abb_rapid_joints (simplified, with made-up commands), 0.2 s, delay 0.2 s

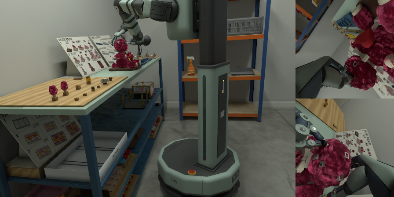R joints 105 -2 47 36 20 -46 -93, 681 7 968, 20 -4 -98, 22 98 1, 81, tips 12 -10 103, 17 81 106, 4 89 105, -11 90 102. L joints 107 4 35 109 -28 87 -152, 577 15 976, 89 45 0, -45 89 0, 0, tips 13 -32 104, 14 -45 104, 5 -37 62, -8 -34 55. Torso joints 707. Base. Camera -676 1107 1026, 67 -68 -28, -72 -69 -7
T_ROB_R: MoveAbsJ [104.7,-1.8,47.4,35.8,19.8,-45.9,-92.9], v10, fine, tool0;
T_ROB_R: g_MoveTo 80.6;
T_ROB_R: Set_thumb [12.3,-10.4,102.9];
T_ROB_R: Set_index [17.2,80.8,105.8];
T_ROB_R: Set_middle [3.6,89.4,104.9];
T_ROB_R: Set_ring [-10.8,90.2,102.0];
T_ROB_L: MoveAbsJ [107.4,3.5,35.2,108.7,-27.8,86.7,-152.4], v10, fine, tool0;
T_ROB_L: g_MoveTo 0.0;
T_ROB_L: Set_thumb [13.1,-32.3,103.6];
T_ROB_L: Set_index [13.9,-44.7,104.1];
T_ROB_L: Set_middle [5.0,-36.7,61.8];
T_ROB_L: Set_ring [-8.5,-33.7,55.1];
Set_torso [707.3];
Set_base [0.0,0.0,0.0];

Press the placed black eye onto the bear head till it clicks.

T_ROB_R: MoveAbsJ [105.1,-1.1,47.6,37.3,19.9,-45.4,-93.2], v30, fine, tool0;
T_ROB_R: Set_thumb [12.6,-9.7,103.4];
T_ROB_R: Set_index [17.8,76.9,106.4];
T_ROB_R: Set_middle [3.7,89.5,105.4];
T_ROB_R: Set_ring [-10.7,90.3,101.8];
T_ROB_L: MoveAbsJ [107.3,3.5,35.2,108.6,-27.8,86.6,-152.4], v10, fine, tool0;
T_ROB_L: g_MoveTo 0.1;
T_ROB_L: Set_thumb [13.1,-35.8,101.9];
T_ROB_L: Set_index [14.6,-40.7,102.9];
T_ROB_L: Set_middle [5.0,-36.7,58.8];
T_ROB_L: Set_ring [-8.5,-34.8,51.3];
Set_base [0.0,-0.1,0.0];
